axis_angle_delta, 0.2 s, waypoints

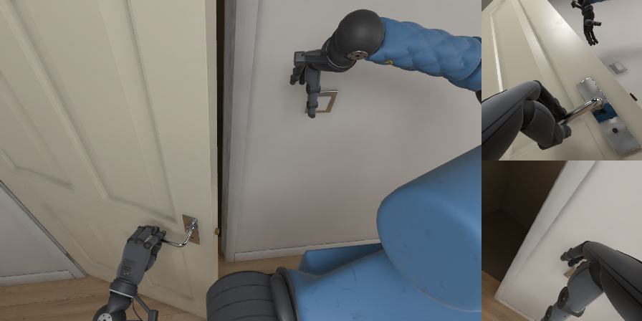R 468 59 1362, 0 0 -100, 100 0 0, 96, tips 17 -13 122, 29 106 124, 6 107 125, -18 107 121. L 328 425 1017, 80 -42 -42, -43 9 -90, 3, tips 16 -33 123, 24 -51 125, 6 -53 123, -13 -54 121. Camera -62 297 1777, 64 -12 -76, -13 -99 5

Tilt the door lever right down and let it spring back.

right position: 0.0 0.0 0.0; rotation: 0.53 -0.85 0.03 0.1
left position: -0.1 -0.1 -0.8; rotation: -0.93 0.37 0.00 6.4; gripper: 0.0; thumb: 0.6 -4.0 -2.1; index: -0.2 2.5 -1.3; middle: 0.0 0.9 -0.5; ring: 0.0 0.6 -0.3
